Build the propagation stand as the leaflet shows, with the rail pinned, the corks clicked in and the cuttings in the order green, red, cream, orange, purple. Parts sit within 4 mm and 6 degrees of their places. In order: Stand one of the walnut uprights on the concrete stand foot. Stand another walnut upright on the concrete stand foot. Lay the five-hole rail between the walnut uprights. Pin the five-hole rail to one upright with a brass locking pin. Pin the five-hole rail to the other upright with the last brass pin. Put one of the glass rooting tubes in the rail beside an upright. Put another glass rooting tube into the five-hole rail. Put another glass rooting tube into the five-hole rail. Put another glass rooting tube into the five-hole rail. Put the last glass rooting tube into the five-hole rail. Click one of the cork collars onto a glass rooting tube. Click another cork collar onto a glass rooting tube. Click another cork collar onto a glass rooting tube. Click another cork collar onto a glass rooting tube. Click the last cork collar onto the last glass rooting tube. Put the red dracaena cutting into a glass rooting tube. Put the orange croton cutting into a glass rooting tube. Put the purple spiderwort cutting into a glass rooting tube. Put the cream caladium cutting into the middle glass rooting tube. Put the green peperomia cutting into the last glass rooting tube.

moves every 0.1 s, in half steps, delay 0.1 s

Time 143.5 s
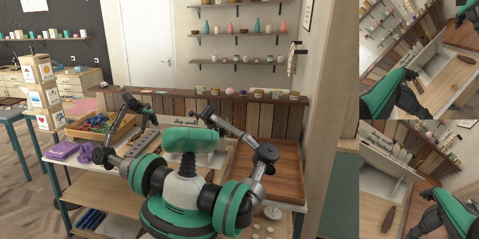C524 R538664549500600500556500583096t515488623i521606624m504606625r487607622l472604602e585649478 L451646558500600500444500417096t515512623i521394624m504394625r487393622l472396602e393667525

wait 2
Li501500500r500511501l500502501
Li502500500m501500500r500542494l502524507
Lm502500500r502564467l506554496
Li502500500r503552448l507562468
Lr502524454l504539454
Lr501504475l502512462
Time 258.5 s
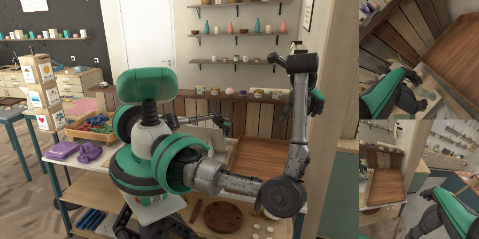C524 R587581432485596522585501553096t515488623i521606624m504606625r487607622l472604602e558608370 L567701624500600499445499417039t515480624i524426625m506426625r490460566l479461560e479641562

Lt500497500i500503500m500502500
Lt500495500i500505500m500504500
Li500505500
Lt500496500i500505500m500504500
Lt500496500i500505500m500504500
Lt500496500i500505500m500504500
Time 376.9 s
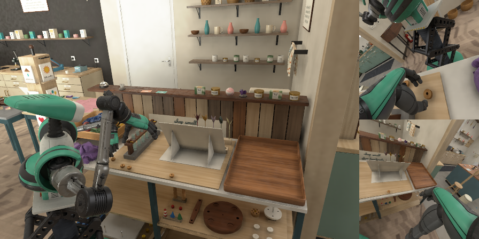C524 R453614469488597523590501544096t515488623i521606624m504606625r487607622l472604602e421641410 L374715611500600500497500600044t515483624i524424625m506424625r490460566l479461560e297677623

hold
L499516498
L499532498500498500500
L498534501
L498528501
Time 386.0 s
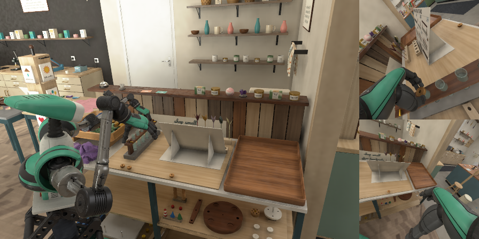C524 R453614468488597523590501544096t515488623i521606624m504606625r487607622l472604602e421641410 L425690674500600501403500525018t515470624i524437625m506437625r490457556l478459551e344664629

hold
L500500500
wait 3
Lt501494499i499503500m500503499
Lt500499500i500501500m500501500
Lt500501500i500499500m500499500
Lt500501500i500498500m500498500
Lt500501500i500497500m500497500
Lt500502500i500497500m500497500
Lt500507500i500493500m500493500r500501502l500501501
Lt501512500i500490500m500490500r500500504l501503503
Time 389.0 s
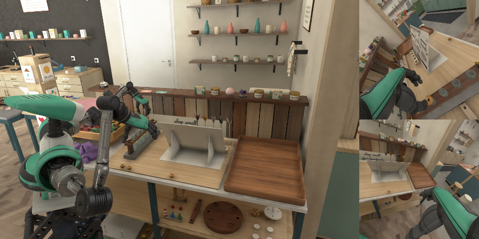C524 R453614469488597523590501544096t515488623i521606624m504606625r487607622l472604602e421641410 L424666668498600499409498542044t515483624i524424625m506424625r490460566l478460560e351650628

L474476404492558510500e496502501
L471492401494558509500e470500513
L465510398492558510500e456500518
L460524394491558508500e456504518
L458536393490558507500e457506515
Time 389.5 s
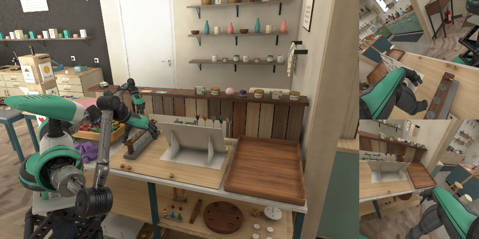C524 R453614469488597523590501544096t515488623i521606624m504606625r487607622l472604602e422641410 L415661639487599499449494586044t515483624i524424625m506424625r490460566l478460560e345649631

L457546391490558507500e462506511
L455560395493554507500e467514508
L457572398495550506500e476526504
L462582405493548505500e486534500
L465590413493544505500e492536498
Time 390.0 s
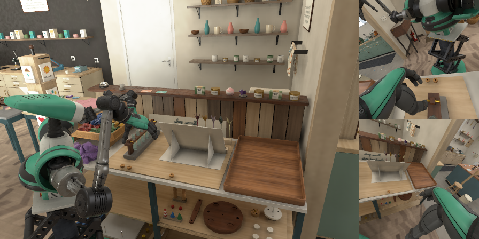C524 R453614468488597523590501544096t515488623i521606624m504606625r487607622l472604602e421641410 L404676611482598503498496600044t515483624i524424625m506424625r490460566l478460560e337654633

L466598419496538505500
L471604425497534502500
L474606438497530502500
L477606453497524502500
L486590473498518501500
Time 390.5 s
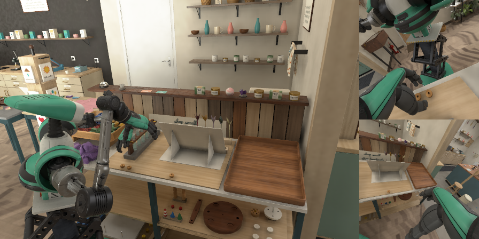C524 R453614468488597523590501544096t515488623i521606624m504606625r487607622l472604602e422641410 L397700593481598507528499596044t515483624i524424625m506424625r490460566l478460560e337663631

L497568488500512500500
L499538496e503506498
hold
hold
hold
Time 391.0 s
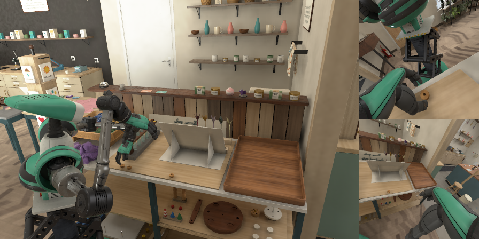C524 R453614468488597523590501544096t515488623i521606624m504606625r487607622l472604602e422642410 L395716590481598508537499593044t515483624i524424625m506424625r490460566l478460560e338667630

L500516500
L502532499497500499500
L502532499
L501526497
L501522497
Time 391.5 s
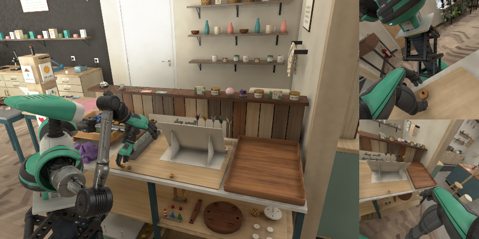C524 R453614469488597523590501544096t515488623i521606624m504606625r487607622l472604602e422642410 L396721589481598507537501593044t515483624i524424625m506424625r490460566l478460560e338670629

L501520497
L499514498
hold
hold
L500498500
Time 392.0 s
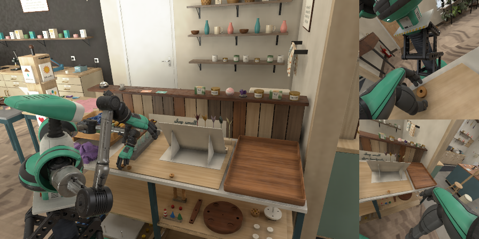C524 R453614468488597523590501544096t515488623i521606624m504606625r487607622l472604602e422642410 L396725589481598507537500593044t515483624i524424625m506424625r490460566l478460560e338671628

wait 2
Lt500495500i500505500m500505500
hold
Lt500495500i500505500
Lt500495500i500505500m500505500
Lt500496500i500505500m500505500
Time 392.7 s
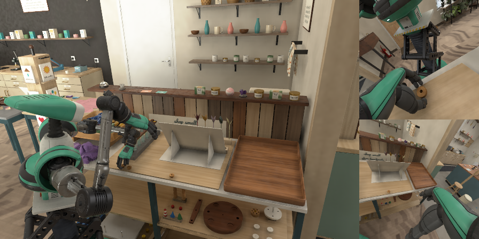C524 R453614468488597523590501544096t515488623i521606624m504606625r487607622l472604602e422642410 L396725589481598507537500593033t515477625i524430625m506429625r490460566l478460560e338671628

Lt500495500i500505500m500505500
Lt500495500i500505500m500505500
Lt500495500i500505500m500505500
Lt500500499i500501500m500505500
Lm500502500
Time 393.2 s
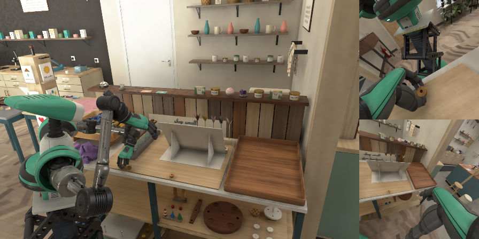C524 R453614468488597523590501544096t515488623i521606624m504606625r487607622l472604602e422642410 L396725589481598507537500593023t515474625i524435626m506436626r490460566l478460560e338671628

Lt501493498i499504499m500501499
Lt501488498i499506499m500502499r500500497l501500498
Lt501490499i499505499m500502499
Lr500500497l501500497
Li499506498r500500497
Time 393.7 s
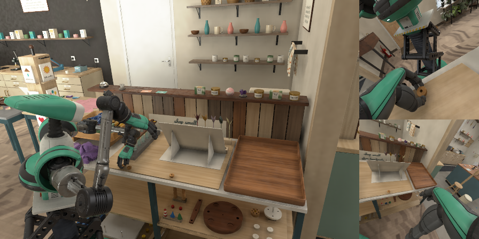C524 R453614468488597523590501544096t515488623i521606624m504606625r487607622l472604602e422642410 L396725589481598507537500593021t515471624i524435626m506436625r490460563l479460557e338671628

Lm500503498r500500497l500500498
Lr500500497l500500498
Lt501492498m500503499r500500497l500500498
Ll500499498
Lr500499498l500499498
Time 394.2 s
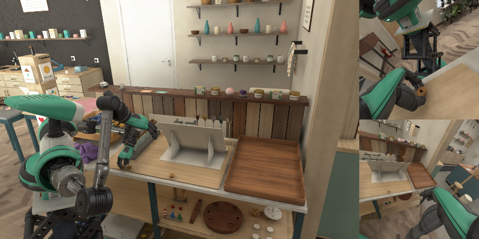C524 R453614468488597523590501544096t515488623i521606624m504606625r487607622l472604602e422642410 L396725589481598507537500593020t514471624i524436625m506437625r490460559l479460554e338671628

L500488500t501492498l500499498
L500468500r500499498l500499498
L501444504501494497500t501492498r499499499l500499498
L502422511499486496500m500503499r499499499
L505406528501476494500t501492498r499499499
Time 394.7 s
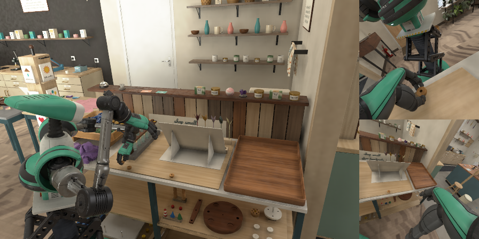C524 R453614468488597523590501544096t515488623i521606624m504606625r487607622l472604602e422642410 L396714590483598506533500594019t514470624i524436625m506437625r490459557l478458551e336667630

L508396548502464492500t501491498i499506499r500498499e462452519
L514394563499456488500
L520400576499452488500m500504499
L527414586499448488500
L534428596501444487500
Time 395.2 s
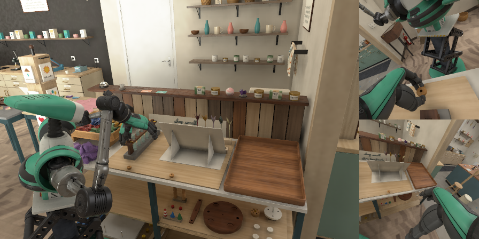C524 R453614468488597523590501544096t515488623i521606624m504606625r487607622l472604602e421641410 L400689605490600502497498600018t514470624i524437626m506438625r490457556l478458551e328658634

L537440603502442489500
L538448609503442491500
L542458612503442491500
L545468609503442491500e513482501
L546476607506444491500
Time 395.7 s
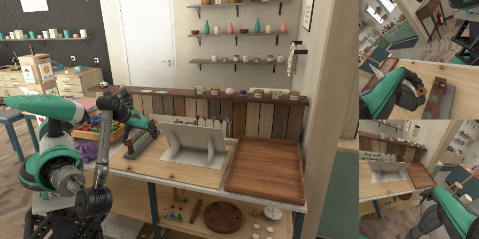C524 R453614469488597523590501544096t515488623i521606624m504606625r487607622l472604602e421641410 L412673637500600500440500580018t514470624i523437626m506438625r490457556l478458551e326651634

L543484602507444493500
L537502586507450495500
L529524567507458495500
L519540543507470495500
L507546522506482498500
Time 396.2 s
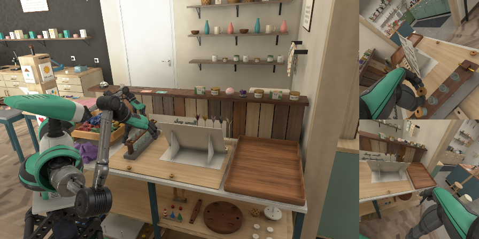C524 R453614469488597523590501544096t515488623i521606624m504606625r487607622l472604602e421641410 L421676659504600505412501548018t514470624i523437626m506438625r490457556l478458551e329651634

L502546506504492499500
L500542500
L500528500
L500512500
hold
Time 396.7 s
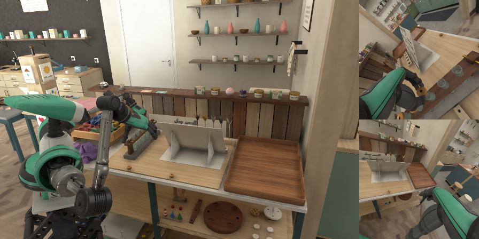C524 R453614469488597523590501544096t515488623i521606624m504606625r487607622l472604602e421641410 L421684660504600507411500545018t514470624i523437626m506438625r490457556l478458551e326654634

hold
hold
L497504502
L495508503t502491498
L495510503499500498500
L495510503
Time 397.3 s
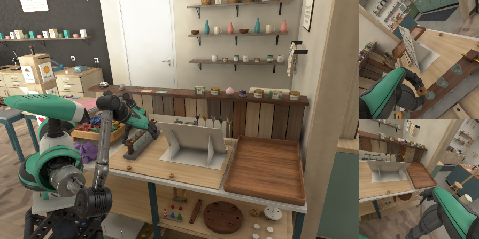C524 R453614469488597523590501544096t515488623i521606624m504606625r487607622l472604602e421641410 L420686660504600507411501545018t515470624i523437626m506438625r490457556l478458551e326654634

L495508503
L498508501
L499506498498500501500
L498504497496500501500
L498502497494500502500
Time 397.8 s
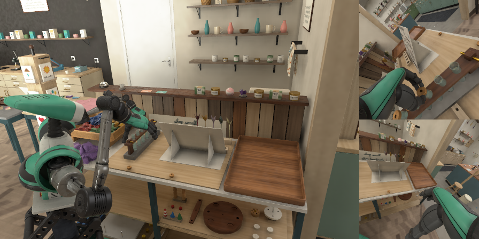C524 R453614468488597523590501544096t515488623i521606624m504606625r487607622l472604602e421641410 L420688660504600505411501545018t515470624i523437626m506438625r490457556l478458551e325655634

L496502498491500504500
L501502502484500508500
L503504505479500512500
L506506508477500513500
L507504510477500513500
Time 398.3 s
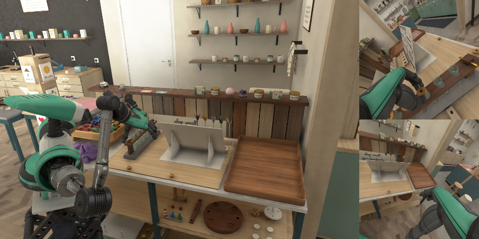C524 R453614469488597523590501544096t515488623i521606624m504606625r487607622l472604602e421641410 L420689661496599489411501545018t515470624i523437626m506438625r490457556l478458551e334655633

L505504507482500510500
L501506502
L498506501
L497508502
hold
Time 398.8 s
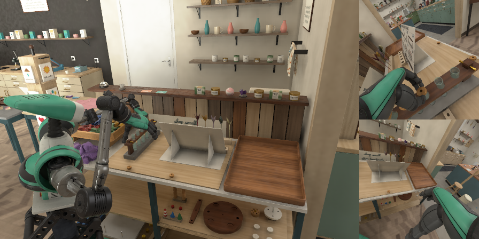C524 R453614468488597523590501544096t515488623i521606624m504606625r487607622l472604602e421641410 L420690661492598481411502545018t515470624i523437626m506438625r490457556l478458551e341654632

hold
L501500502500500500500
hold
hold
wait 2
Lt500495499i500503499m500502499
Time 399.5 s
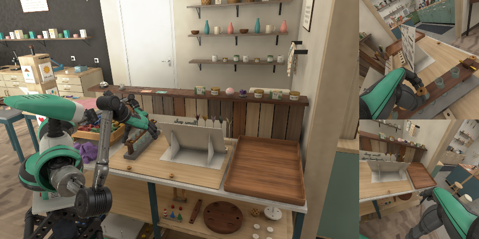C524 R453614468488597523590501544096t515488623i521606624m504606625r487607622l472604602e421641410 L420690661492598481411502545018t515470624i524437626m507438625r490457556l478458551e341654632

Lt500499500i500501500m500501500
Lt500501500i500499500m500499500
Lt500502500i500498500m500498500
Lt500502500i500497500m500497500
Lt500502500i500497500m500497500
Lt500507500i500492500m500492500r500502502l500501501
Lt500510500i500489500m500489501r500503504l500501503
Li500491500m500490501r500502506l500501503
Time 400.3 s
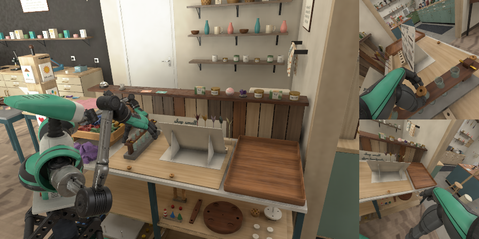C524 R453614469488597523590501544096t515488623i521606624m504606625r487607622l472604602e421641410 L420690661492598481411502545031t515476625i524430626m507431625r490458557l478459552e341655632

Lm500495500l501502506
Ll501501503
Lr500500502l500500503
Lm500499500r500500502l500500502
Lr500500502
Lr500500502
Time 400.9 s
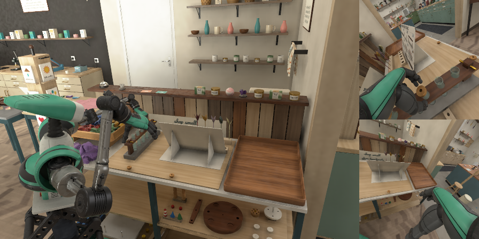C524 R453614468488597523590501544096t515488623i521606624m504606625r487607622l472604602e421641410 L420690661492598481411502545045t514483625i524423626m507423625r490460565l478461559e341655632

Lr500500502l501500501
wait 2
L501478504
L503456505501500502500
L504446481502506503500
L505450451504512502500
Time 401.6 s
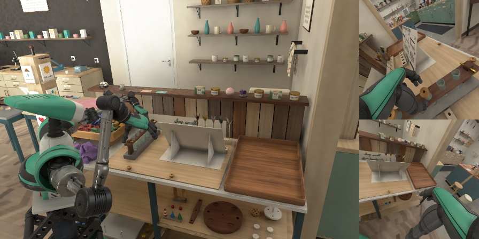C524 R453614469488597523590501544096t515488623i521606624m504606625r487607622l472604602e421641410 L421684662492598482411501545045t514483625i524423626m507423625r490460566l479461559e343652631

L500470422504518502500
L496490401502520503500
L491504395503522501500e457512508
L488510394502522499500
L483516393502522499500
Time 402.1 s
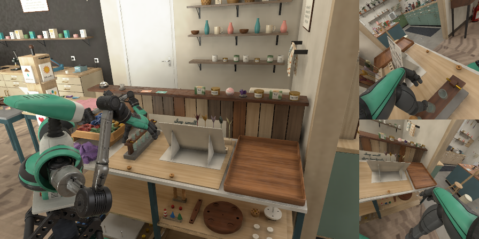C524 R453614469488597523590501544096t515488623i521606624m504606625r487607622l472604602e421641410 L420680635487599488422497562045t514483625i524423626m507423625r490460566l479461559e333654633

L478522394502524496500
L477526395501524494500
L476530398501524494500
L474536402503524493500
L474544404502524492500
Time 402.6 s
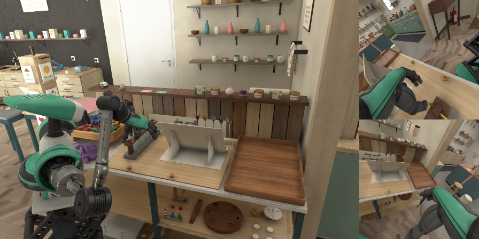C524 R453614468488597523590501544096t515488623i521606624m504606625r487607622l472604602e421641410 L414687607490599495437498578045t514483625i524423626m507423625r490460566l479461559e325658634

L472556410502522492500e478508500
L474566416503520491500
L478576428503518491500
L482582442502516492500
L489580462501512494500
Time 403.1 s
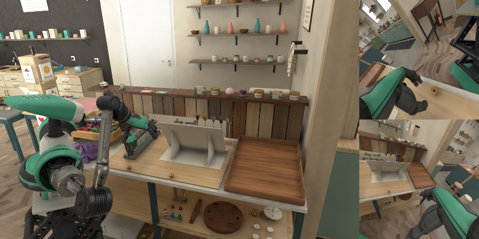C524 R453614468488597523590501544096t515488623i521606624m504606625r487607622l472604602e421641410 L408704587497600499452499587045t514483625i524423626m507423625r490460566l479461559e321661633

L493568478501508494500
L496538491
L499512498
hold
hold
L499516498
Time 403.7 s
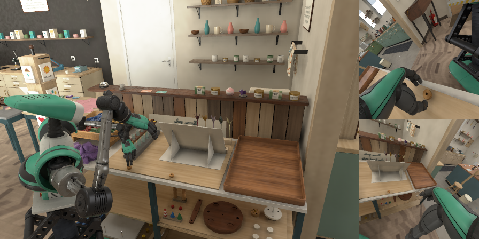C524 R453614468488597523590501544096t515488623i521606624m504606625r487607622l472604602e421641410 L407716583500600500456500590045t514483625i524423626m507423625r490460566l479461559e320665632

L502532499
L502532499
L500526500
L498524501
L501522502
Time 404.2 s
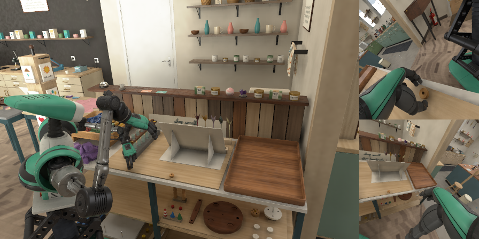C524 R453614468488597523590501544096t515488623i521606624m504606625r487607622l472604602e421641410 L407723583500600500456500590045t514483625i524423626m507423625r490460566l479461559e320667632

L501514502
hold
hold
hold
L499500498t501494500i500507500m500505500
L497500499
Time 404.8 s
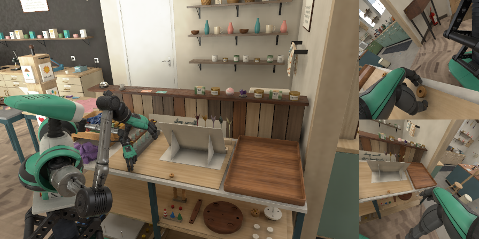C524 R453614468488597523590501544096t515488623i521606624m504606625r487607622l472604602e421641410 L407725583500600500456500590043t515482625i524424626m507424625r490460566l479461559e320668631

Li500507500m500505500
Lt500495500i500507500m500505500
Lt500496500i500507500m500505500
Lt500496500i500507499m500505500
Lt500495500i500507499m500505500
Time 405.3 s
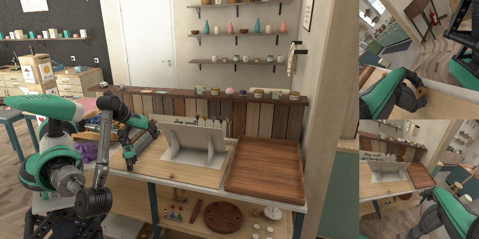C524 R453614468488597523590501544096t515488623i521606624m504606625r487607622l472604602e421641410 L407725583500600500456500590027t515475625i524435626m507432625r490460566l479461559e320668631

Lt500500499i500502500m500505500
Lm500505500
Lt500495499i499503499m500501499
Lt501489498i499505498m500501498r500500498l500500499
Lt500490499i499504499m500500499r500500497l500500497
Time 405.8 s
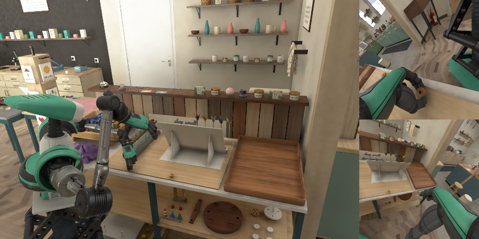C524 R453614468488597523590501544096t515488623i521606624m504606625r487607622l472604602e421641410 L407725583500600500456500590024t515475624i524437626m507436625r490460566l479461559e320668631

Lt501490498i499504499m500503499
Lr500500497
Lt501493499i499506499r500500497l501499498
Li499506498l501499498
Lr500500497l500499498
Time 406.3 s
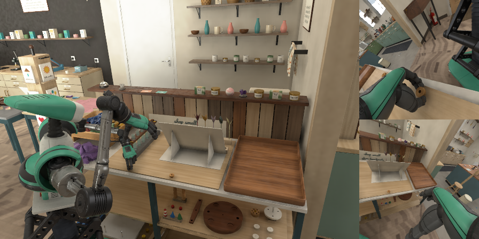C524 R453614468488597523590501544096t515488623i521606624m504606625r487607622l472604602e421641410 L407725583500600500456500590021t515473624i524437626m507436625r490460561l479460556e320668631

Ll500500498
hold
L500496500t501492498i500504499r500499499l500499498
L500476500
L501454502502498499500
